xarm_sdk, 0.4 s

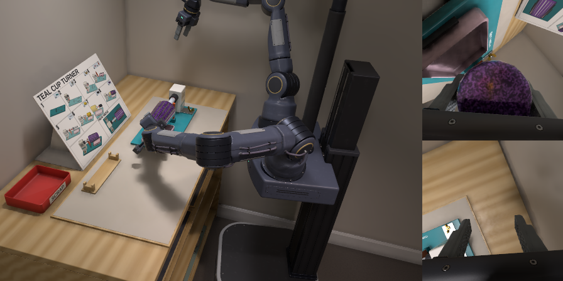R 518 -442 302, 30 -16 -94, -47 -88 0, 60. L 551 2 96, 15 -94 -30, 70 -11 71, 76. Base. Camera 314 1291 892, 1 -84 -55, -99 -7 9
right.set_servo_cartesian([518.0, -441.9, 301.9, 179.9, -19.9, -27.9])
right.set_gripper_position(466)
left.set_servo_cartesian([550.7, 2.2, 96.2, 112.7, 39.9, 24.0])
left.set_gripper_position(588)
base.move(0.0, 0.0, 0.0)

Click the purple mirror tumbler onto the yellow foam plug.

right.set_servo_cartesian([518.0, -442.5, 301.8, 180.0, -19.8, -27.9])
left.set_servo_cartesian([550.5, 2.3, 97.6, 112.5, 40.0, 23.4])
left.set_gripper_position(511)
base.move(0.0, -0.1, -0.1)
